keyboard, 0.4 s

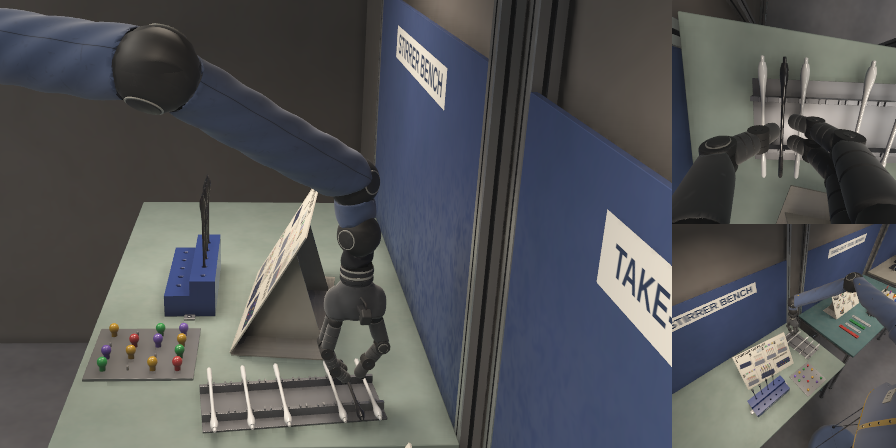R 55 794 1409, -1 100 1, -99 -1 -16, 9, tips 0 -17 177, 15 15 178, -15 15 178. Base. Camera 866, 1 34 94, 100 -3 0

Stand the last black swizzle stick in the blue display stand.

> f7 s1 q1 x1 B 0 0 0.1
